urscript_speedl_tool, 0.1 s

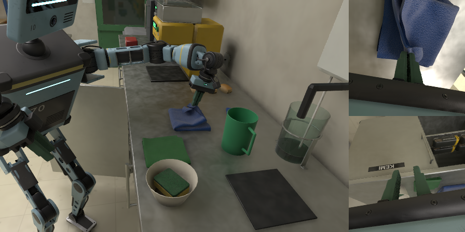R -309 437 488, 44 88 16, -33 0 94, 26. L 132 494 936, -25 96 -7, -94 -26 -20, 3. Camera 568, 4 52 85, 100 -8 0

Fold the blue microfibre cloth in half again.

speedl(in_tool([0.000, 0.000, 0.000, 0.00, 0.00, 0.00]), a=5) # right
rq_move(194) # right
speedl(in_tool([0.002, 0.101, -0.078, -0.14, 0.00, 0.08]), a=5) # left
rq_move(255) # left
